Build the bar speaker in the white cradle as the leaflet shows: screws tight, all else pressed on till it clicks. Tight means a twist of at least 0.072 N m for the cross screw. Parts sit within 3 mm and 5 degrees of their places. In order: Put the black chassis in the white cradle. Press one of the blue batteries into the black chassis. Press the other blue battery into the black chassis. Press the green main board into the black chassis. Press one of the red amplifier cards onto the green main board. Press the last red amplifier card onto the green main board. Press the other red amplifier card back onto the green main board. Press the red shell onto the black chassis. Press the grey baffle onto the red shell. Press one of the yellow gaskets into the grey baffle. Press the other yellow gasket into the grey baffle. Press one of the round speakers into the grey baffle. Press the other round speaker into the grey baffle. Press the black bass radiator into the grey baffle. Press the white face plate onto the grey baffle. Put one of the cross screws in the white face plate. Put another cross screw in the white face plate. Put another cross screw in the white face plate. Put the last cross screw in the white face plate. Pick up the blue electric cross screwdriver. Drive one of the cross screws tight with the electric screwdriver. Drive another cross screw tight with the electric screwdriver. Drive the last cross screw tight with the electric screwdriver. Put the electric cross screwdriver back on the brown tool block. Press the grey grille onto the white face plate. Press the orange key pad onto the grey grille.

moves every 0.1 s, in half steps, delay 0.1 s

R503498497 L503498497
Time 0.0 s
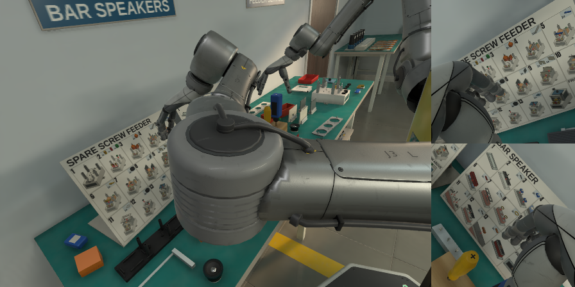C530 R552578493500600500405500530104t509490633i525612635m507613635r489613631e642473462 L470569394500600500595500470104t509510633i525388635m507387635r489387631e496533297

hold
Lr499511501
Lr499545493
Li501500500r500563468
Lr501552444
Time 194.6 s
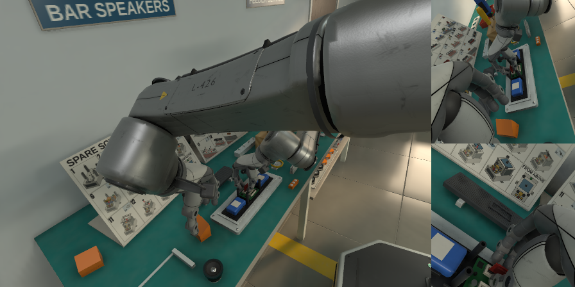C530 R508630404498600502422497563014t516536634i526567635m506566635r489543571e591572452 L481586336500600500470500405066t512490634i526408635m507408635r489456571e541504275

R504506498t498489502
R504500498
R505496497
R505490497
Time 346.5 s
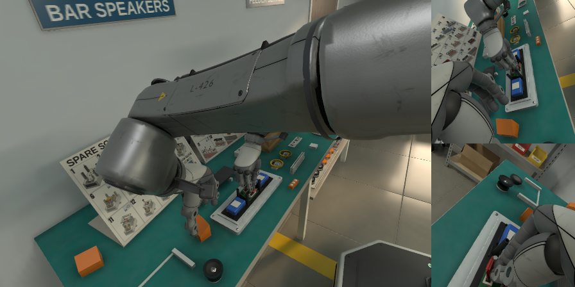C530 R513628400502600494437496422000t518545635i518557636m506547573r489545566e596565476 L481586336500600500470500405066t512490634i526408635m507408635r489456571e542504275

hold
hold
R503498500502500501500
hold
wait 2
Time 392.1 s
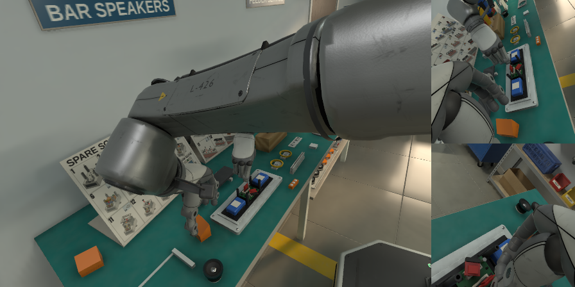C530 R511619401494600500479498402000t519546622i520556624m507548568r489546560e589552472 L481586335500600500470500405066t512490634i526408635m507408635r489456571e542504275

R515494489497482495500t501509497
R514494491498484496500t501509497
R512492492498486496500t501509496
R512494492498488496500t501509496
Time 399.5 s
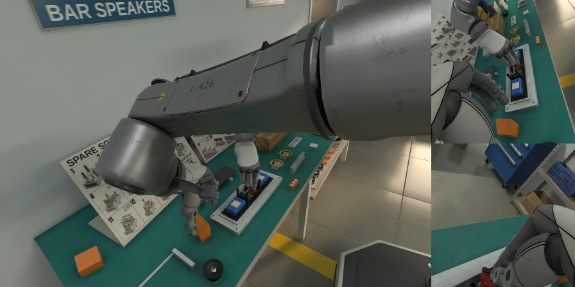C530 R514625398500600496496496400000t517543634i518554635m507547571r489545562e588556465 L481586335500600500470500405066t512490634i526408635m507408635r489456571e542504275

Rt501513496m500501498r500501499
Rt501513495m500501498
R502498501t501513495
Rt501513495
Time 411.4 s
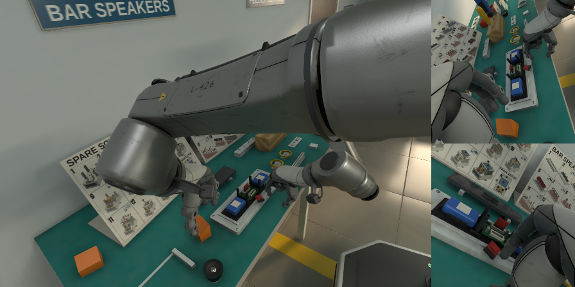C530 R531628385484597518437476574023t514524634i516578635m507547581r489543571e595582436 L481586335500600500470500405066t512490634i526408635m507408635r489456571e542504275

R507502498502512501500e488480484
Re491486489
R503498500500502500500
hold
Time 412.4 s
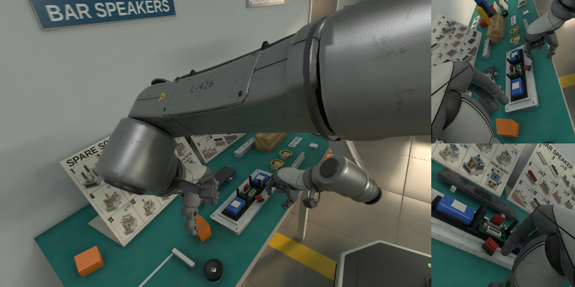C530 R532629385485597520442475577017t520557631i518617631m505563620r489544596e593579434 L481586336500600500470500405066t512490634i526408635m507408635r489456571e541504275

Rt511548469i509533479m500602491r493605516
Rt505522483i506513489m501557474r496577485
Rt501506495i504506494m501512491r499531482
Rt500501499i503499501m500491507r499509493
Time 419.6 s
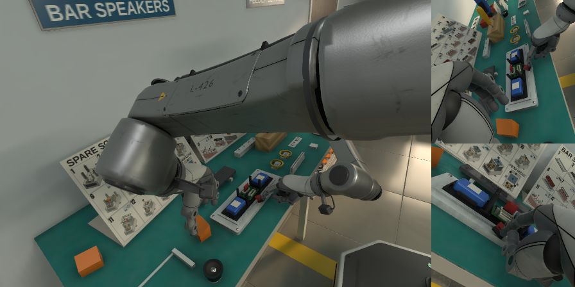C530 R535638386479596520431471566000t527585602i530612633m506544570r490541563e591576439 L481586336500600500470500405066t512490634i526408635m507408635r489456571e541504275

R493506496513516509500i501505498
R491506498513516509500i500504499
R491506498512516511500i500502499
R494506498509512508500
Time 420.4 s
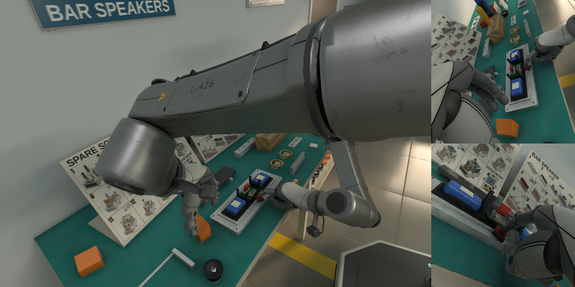C530 R532640386475590535446457572000t527585602i531619631m506544570r490541563e593579426 L481586336500600500470500405066t512490634i526408635m507408635r489456571e541504275

R503494503500496503500
R503496505503492503500
R505500507503488503500
R505502507502488504500e504508517
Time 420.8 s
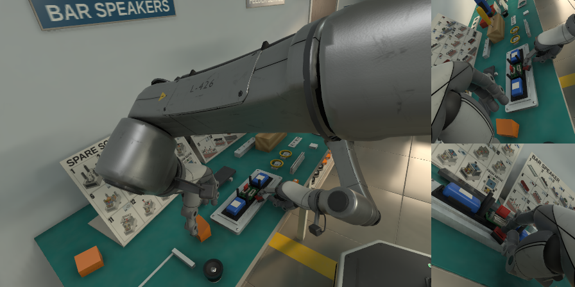C530 R532639386472589535443455569000t527585602i531619631m506544570r490541563e593578429 L481586336500600500470500405066t512490634i526408635m507408635r489456571e541504275

R505502507502490504500e508514515
hold
hold
hold
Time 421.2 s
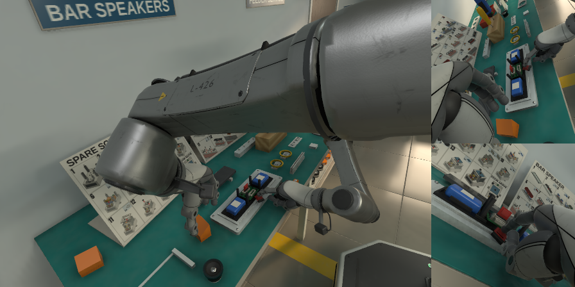C530 R532640387468588534440453565000t527585602i531619631m506544570r490541563e594580431 L481586336500600500470500405066t512490634i526408635m507408635r489456571e541504275

hold
R503500503e507512498
R502502504e513518498
Re511514496
R502500501
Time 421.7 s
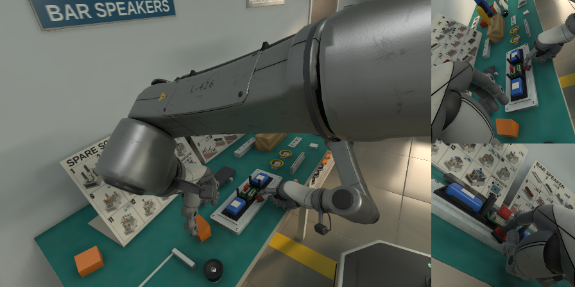C530 R532641388469589534440454565000t527585602i531619631m506544570r490541563e596583432 L481586336500600500470500405066t512490634i526408635m507408635r489456571e541504275

hold
hold
hold
R504498501500498500500
Re506512502
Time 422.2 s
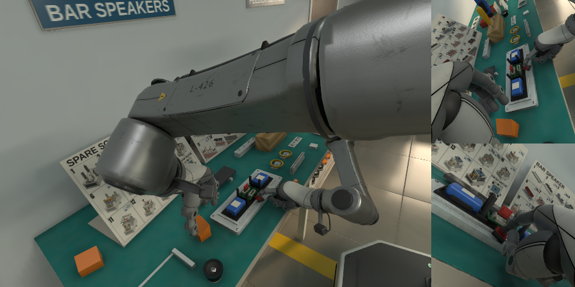C530 R532641388468588534440453565000t527585602i531619631m506544570r490541563e596583432 L481586335500600500470500405066t512490634i526408635m507408635r489456571e541504275

R504498501500496500500
R504500501e510514504
R504498501500496503500
hold
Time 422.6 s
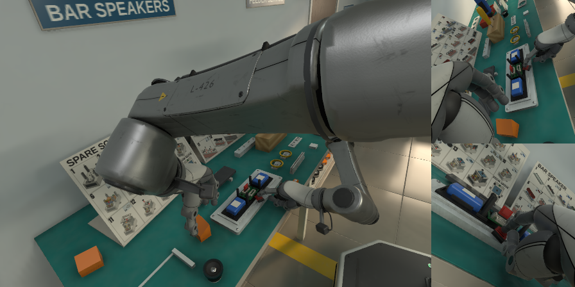C530 R532641388468588534439453564000t527585602i531619631m506544570r490541563e598586433 L481586336500600500470500405066t512490634i526408635m507408635r489456571e541504275

R505500504500496500500
R505500504500496500500
R503498503500496500500
R504498501e507510504
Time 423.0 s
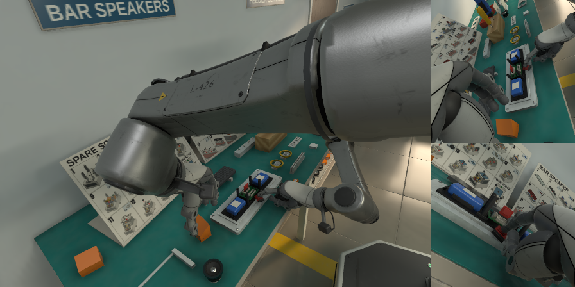C530 R533641388466588533437453562000t527585602i531619631m506544570r490541563e597586435 L481586336500600500470500405066t512490634i526408635m507408635r489456571e541504275

R506498502500496500500e513516503
Re512512505
R504500501500496500500
R504502501500496500500
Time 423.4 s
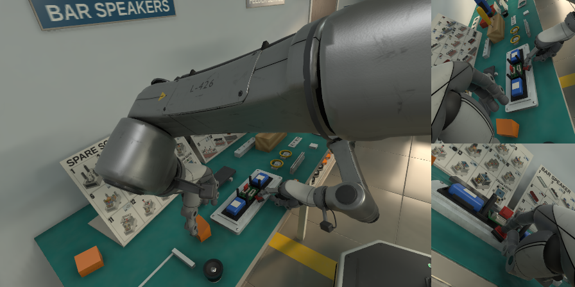C530 R533641388466588532436453560000t527585602i531619631m506544570r490541563e599588436 L481586336500600500470500405066t512490634i526408635m507408635r489456571e541504275

hold
R504498501500496500500
Ri500499501
hold
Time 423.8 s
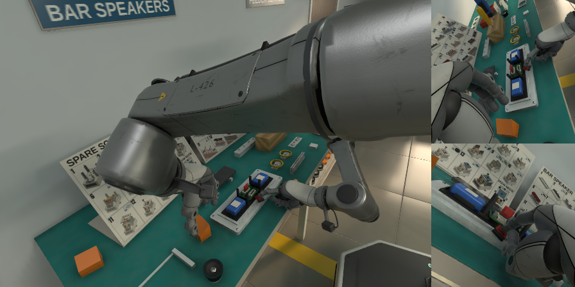C530 R534641388465588531434453558000t527585602i531619631m506544570r490541563e599588438 L481586335501600500470500405066t512490634i526408635m507408635r489456571e541504275

hold
R502496501
R500496503
R499496504
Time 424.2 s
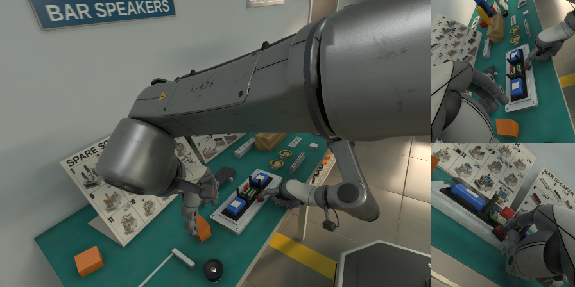C530 R533641388465588531434453558000t527585602i531619631m506544570r490541563e599588438 L481586335500600500470500405066t512490634i526408635m507408635r489456571e541504275

R499498504
R500498503i500500499
Ri500501499
Ri500501499
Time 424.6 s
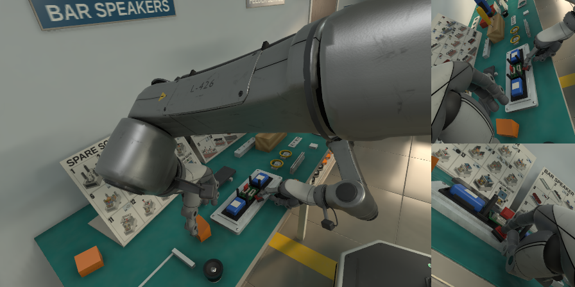C530 R533641389465588531434453558000t527585602i531619631m506544570r490541563e599588438 L481586336500600500470500405066t512490634i526408635m507408635r489456571e541504275

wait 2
R502500501i500500501
hold
R503502500
hold
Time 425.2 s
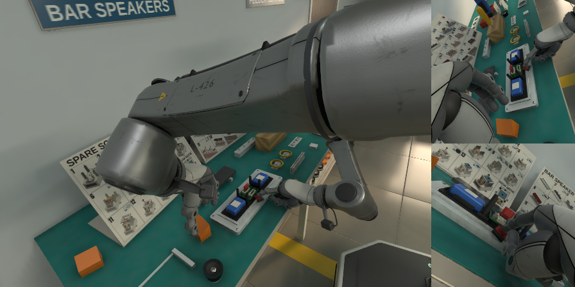C530 R533641389465588531434453558000t527585602i531620631m506544570r490541563e599588438 L481586335500600500470500405066t512490634i526408635m507408635r489456571e541504275

R502502501i500500499
hold
Ri500498500
Ri500497501
hold
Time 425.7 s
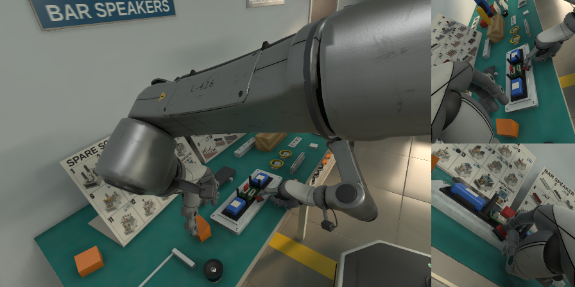C530 R533641389465588531434453558000t527585602i531620630m506544570r490541563e599588438 L481586336500600500470500405066t512490634i526408635m507408635r489456571e541504275

hold
R503498503500498500500i500497502
R504500501i500496502
R504500501498496499500e509510505
R504500501498496499500e512514505
R504500501i500496502e510512504
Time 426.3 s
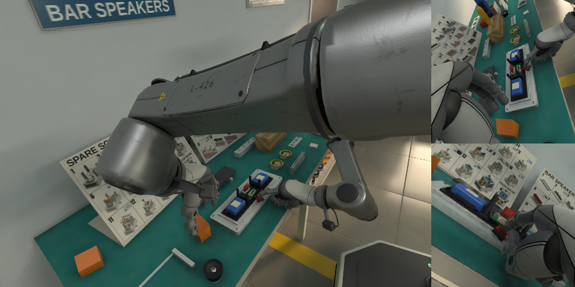C530 R533641389464588531433453557000t527585602i531620631m506544570r490541563e601590439 L481586336500600500470500405066t512490634i526408635m507408635r489456571e541504275

R504502501500496500500i499495502e506508502
hold
R504500501498496499500i499496501
R506500500i500495502
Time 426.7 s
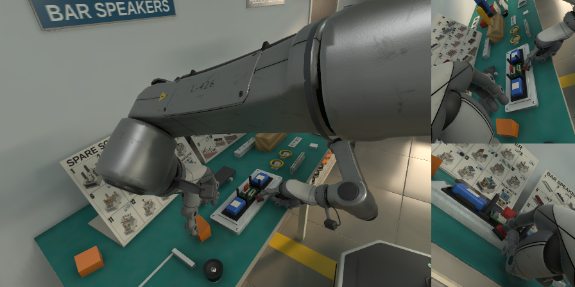C530 R533641389463588530432452555000t527585602i531620631m506544570r490541563e602591440 L481586336500600500470500405066t512490634i526408635m507408635r489456571e541504275

R506500502498498499500i500494502
R504502501500498500500
R504502501500498500500
Ri499493502
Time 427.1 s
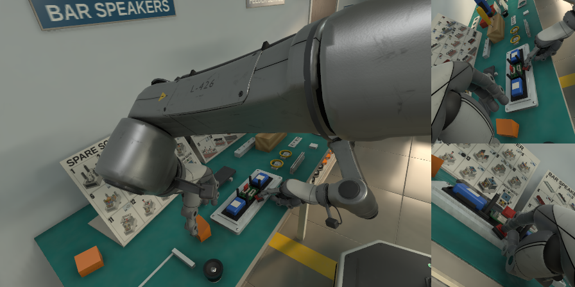C530 R534642389462588529431452554000t527585602i532620631m506544570r490541563e602591441 L481586336500600500470500405066t512490634i526408635m507408635r489456571e541504275

R503500500
hold
hold
R503496500
R501494498500500500500
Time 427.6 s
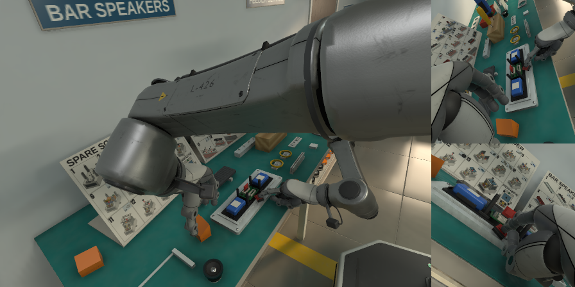C530 R534641389462588529431452554000t527585602i531617631m506544570r490541563e602591441 L481586336500600500470500405066t512490634i526408635m507408635r489456571e541504275

R498498499503504503500
R498502499506506505500i499496502e508512475
R498502499506506508500i499497501e514516472
R496502499508506509500i500498501e512514471
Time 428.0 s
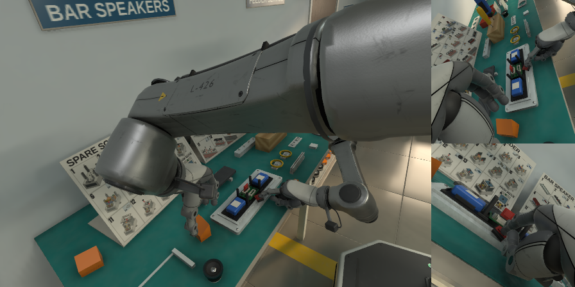C530 R533641389460585534434448554000t527585602i530615633m506544570r490541563e603592438 L481586335500600500470500405066t512490634i526408635m507408635r489456571e541504275

R494504500506508508500i500499500e511514470
R496504502506508508500i500501500e512514471
R497504500506506508500e511512472
R497502500506504505500i500503499e510510477
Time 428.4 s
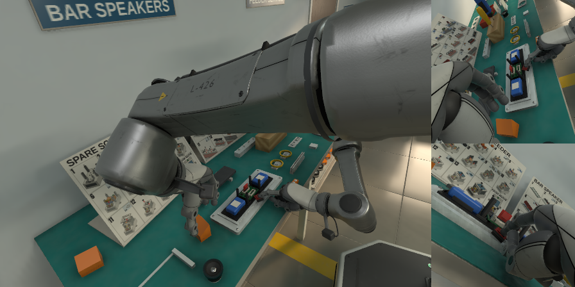C530 R532642389457581540441441555000t527585602i530615633m506544570r490541563e606595432 L481586335500600500470500405066t512490634i526408635m507408635r489456571e541504275

R499500502505502504500
Ri501503499
hold
hold
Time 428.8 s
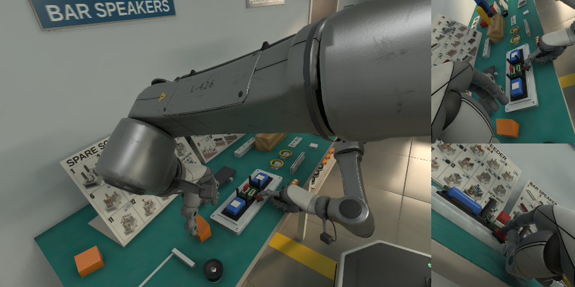C530 R531643389456579542442439554000t527585602i531618631m506544570r490541563e607596430 L481586336500600500470500405066t512490634i526408635m507408635r489456571e541504275

R503500500
R502502501
R503502503
R503502503
hold
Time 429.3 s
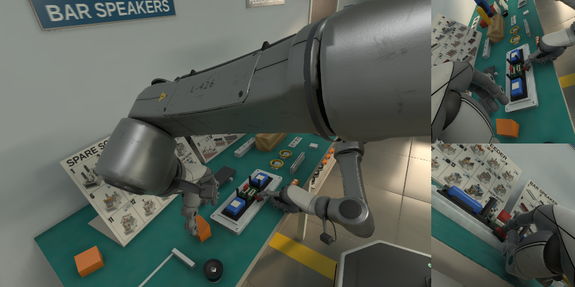C530 R531643390456579542442439554000t527585602i531619631m506544570r490541563e607597430 L481586335500600500470500405066t512490634i526408635m507408635r489456571e541504275

hold
hold
Ri499499500
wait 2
R504498501498498499500
R506500502
R506500502500498500500e509508502
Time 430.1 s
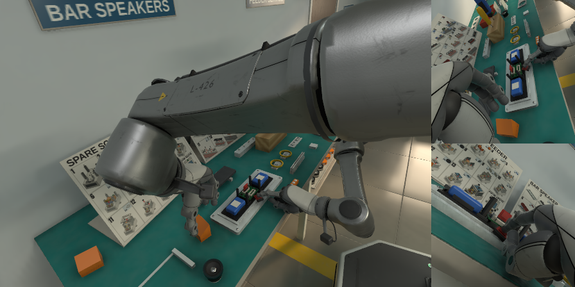C530 R532643390456579542441439554000t527585602i531619631m506544570r490541563e607597431 L481586335501600500470500405066t512490634i526408635m507408635r489456571e541504275

R504500501500496500500e513512501
R504500501e511510502
R504500501500496500500i500498501e506506502
R504500501i500497501
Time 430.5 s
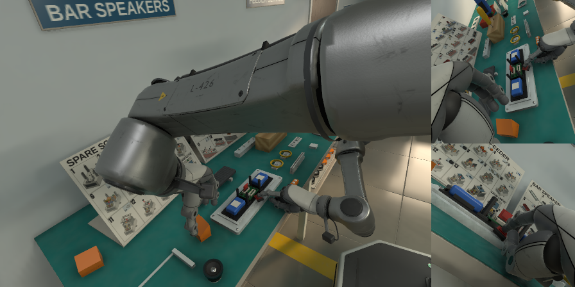C530 R532644390455579541440439552000t527585602i531620630m506544570r490541563e609599432 L481586336500600500470500405066t512490634i526408635m507408635r489456571e541504275

R504498501499498502500
R504498501499496502500
R504500501500496500500i500497501
R504500501
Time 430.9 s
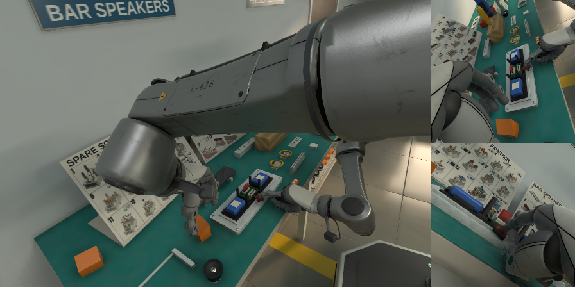C530 R532644390453579539439439551000t527585602i531619631m506544570r490541563e610599434 L481586336500600500470500405066t512490634i526408635m507408635r489456571e541504275

hold
Ri500497502
hold
hold
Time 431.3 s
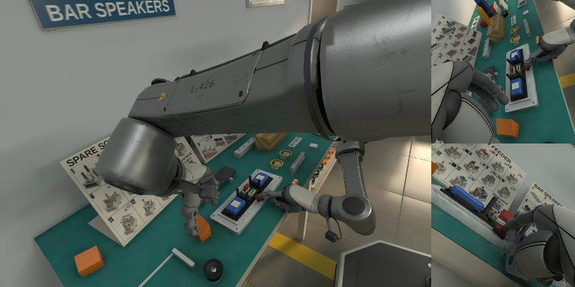C530 R533644390453579539439439550000t527585602i531619631m506544570r490541563e610599434 L481586335500600500470500405066t512490634i526408635m507408635r489456571e541504275

R504500498500498500500i500498501
R504502498i500497501e508508499
R504502498498496499500e513512498
R506502500i500496501e513510498
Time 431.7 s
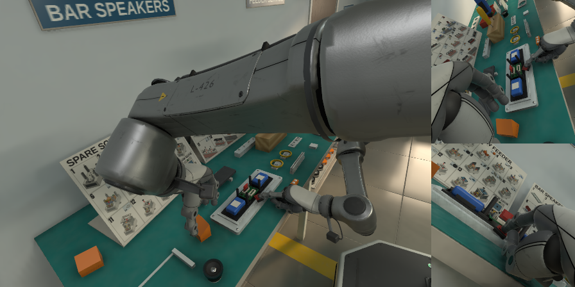C530 R533644389453579538438439550000t527585602i531620631m506544570r490541563e611601434 L481586336501600500470500405066t512490634i526408635m507408635r489456571e541504275

R506502500500496500500e508506499
R506502500i500497501e503504503
R506502500500496500500i500496501
R506500502
